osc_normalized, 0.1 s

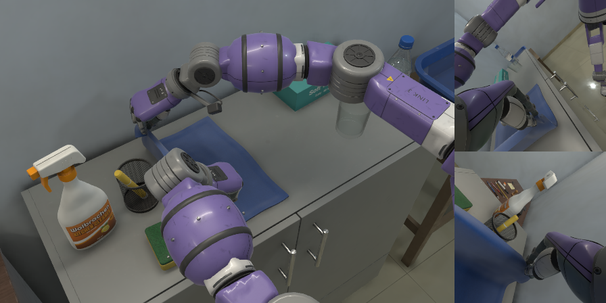R 734 -321 123, 32 -23 -92, 79 61 12, 0, tips 16 44 124, 23 57 127, 5 41 122, -12 47 122. L 532 -147 115, 18 -10 -98, 64 76 4, 0, tips 14 -39 125, 25 -52 125, 7 -53 126, -11 -43 56. Camera 392 352 889, 15 -63 -76, -98 -21 -2

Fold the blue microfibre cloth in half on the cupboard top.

[0.000, 0.002, 0.002, 0.000, 0.000, 0.000, 1.00, 0.000, 0.000, 0.000, 0.000, 0.000, 0.000, 0.000, 0.000, 0.000, 0.000, 0.000, 0.000, 0.000, 0.000, 0.000, 0.006, 0.005, 0.002, 1.00, 0.000, 0.000, 0.000, 0.000, 0.000, 0.000, 0.000, 0.000, 0.000, 0.000, 0.000, 0.000]
